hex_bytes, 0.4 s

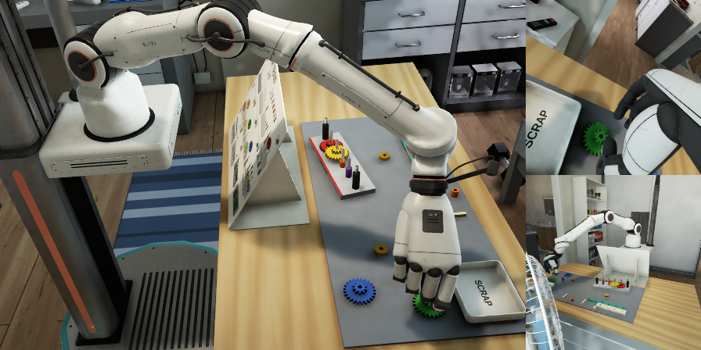R 261 784 602, 0 100 0, -15 0 -99, 22, tips 24 36 154, 24 97 157, 9 62 105, -14 57 94, -30 55 85. Base. Camera 842, -5 63 78, 100 7 0

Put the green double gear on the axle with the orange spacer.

7F57F19248017FE7E5D62800800800800800800800800800800800800800800800800800800
